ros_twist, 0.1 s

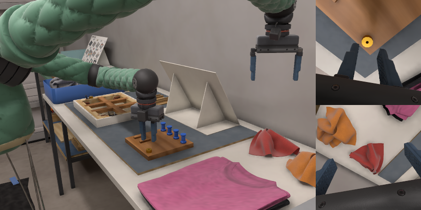R 734 -624 322, 1 0 -100, -63 78 0, 110. L 511 -281 86, 0 -1 -100, 40 -92 1, 31. Base. Camera -107 -1094 530, 61 74 -30, 76 -64 -4

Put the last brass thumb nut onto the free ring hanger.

right_twist: {linear: {x: 0.000, y: 0.000, z: 0.000}, angular: {x: 0.00, y: 0.00, z: 0.00}}
right_gripper: {position: 0.110}
left_twist: {linear: {x: -0.008, y: 0.002, z: -0.020}, angular: {x: 0.00, y: 0.00, z: 0.32}}
left_gripper: {position: 0.031}
cmd_vel: {linear: {x: 0.000, y: 0.000}, angular: {z: 0.00}}
